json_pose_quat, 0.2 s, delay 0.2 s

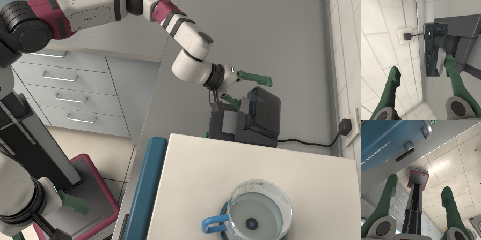R 516 72 356, 0 0 -100, 0 -100 0, 100. L 436 639 209, 52 67 -52, -21 -50 -84, 100. Camera 783 180 940, -46 29 -84, 57 82 -3
{"right": {"position": [0.516, 0.072, 0.356], "rotation": [0.000, -1.000, 0.000, 0.000], "gripper": 0.100}, "left": {"position": [0.436, 0.639, 0.209], "rotation": [0.449, -0.844, 0.224, -0.191], "gripper": 0.100}}

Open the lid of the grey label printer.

{"right": {"position": [0.517, 0.072, 0.355]}, "left": {"position": [0.470, 0.688, 0.262], "rotation": [0.465, -0.835, 0.113, -0.273]}}
